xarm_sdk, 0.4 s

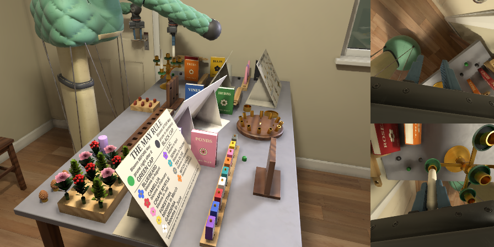R 610 -45 288, 0 0 -100, -71 -71 0, 17. L 525 283 292, 0 0 -100, 89 -45 1, 36. Base. Camera -764 -1639 750, 60 64 -47, 73 -68 0
right.set_servo_cartesian([609.6, -44.8, 287.6, -179.9, 0.1, -45.1])
right.set_gripper_position(128)
left.set_servo_cartesian([525.4, 282.5, 291.8, 179.7, 0.1, 63.0])
left.set_gripper_position(277)
base.move(0.0, 0.0, 0.0)

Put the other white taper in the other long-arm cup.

right.set_servo_cartesian([611.3, -46.1, 273.4, -179.9, 0.1, -45.1])
right.set_gripper_position(64)
left.set_servo_cartesian([525.3, 282.7, 291.8, 179.7, 0.1, 63.0])
